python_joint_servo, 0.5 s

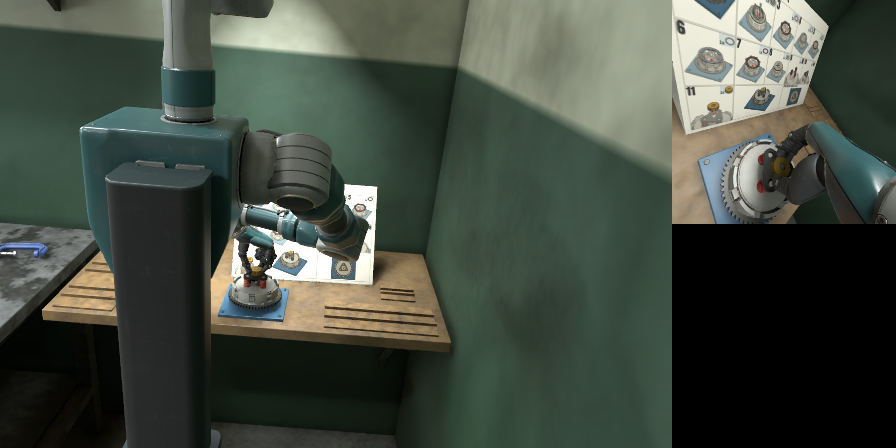R joints 49 19 -75 93 19 -112 119, 517 -47 104, 0 -1 -100, 55 -84 1, 22, tips 14 29 124, 24 65 125, 7 67 125, -10 43 56, -22 42 51. Torso joints 842. Base. Camera -720 -205 757, 92 -3 -38, 0 -100 9
arm.servo_j([0.858, 0.329, -1.317, 1.623, 0.335, -1.952, 2.071])
arm.gripper.move(0.022)
arm.move_thumb(0.014, 0.029, 0.124)
arm.move_index(0.024, 0.065, 0.125)
arm.move_middle(0.007, 0.067, 0.125)
arm.move_ring(-0.010, 0.043, 0.056)
arm.move_little(-0.022, 0.042, 0.051)
torso.move(0.842)
base.move(0.000, 0.000, 0.000)

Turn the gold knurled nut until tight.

arm.servo_j([0.857, 0.313, -1.303, 1.601, 0.352, -1.982, 2.113])
arm.gripper.move(0.009)
arm.move_thumb(0.013, 0.028, 0.124)
arm.move_index(0.024, 0.066, 0.125)
arm.move_middle(0.007, 0.068, 0.125)
arm.move_ring(-0.011, 0.043, 0.056)
